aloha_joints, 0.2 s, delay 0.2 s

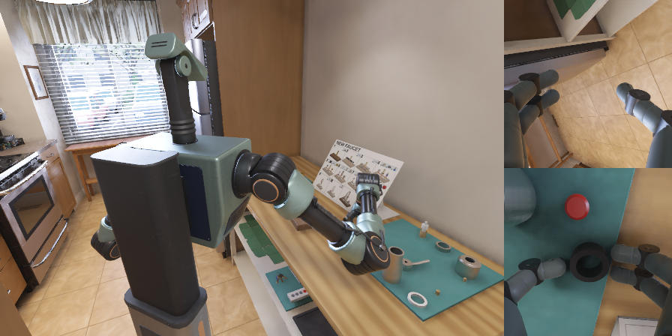R joints 12 44 97 45 -106 -51, 456 -458 873, 0 0 -100, 56 83 0, 41, tips 0 -30 129, 12 29 130, -12 29 131. L joints -22 18 120 0 -54 21, 458 327 800, 69 13 -72, -71 -8 -70, 60, tips 0 39 145, 12 -38 147, -12 -38 146. Torso joints 708. Base. Camera -434 -426 1498, 84 40 -37, 42 -91 -5
[-0.391, 0.320, 2.087, 0.008, -0.948, 0.370, 0.48, 0.000, 0.039, 0.145, 0.012, -0.038, 0.147, -0.012, -0.038, 0.146, 0.205, 0.775, 1.686, 0.794, -1.857, -0.887, 0.33, 0.000, -0.030, 0.129, 0.012, 0.029, 0.130, -0.012, 0.029, 0.131, 0.708, 0.000, 0.000, 0.000]

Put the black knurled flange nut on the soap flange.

[-0.391, 0.319, 2.087, 0.007, -0.948, 0.370, 0.48, 0.000, 0.039, 0.145, 0.012, -0.038, 0.147, -0.012, -0.038, 0.146, 0.202, 0.772, 1.683, 0.789, -1.852, -0.890, 0.33, 0.000, -0.029, 0.129, 0.012, 0.028, 0.130, -0.012, 0.028, 0.130, 0.708, 0.000, 0.000, 0.000]
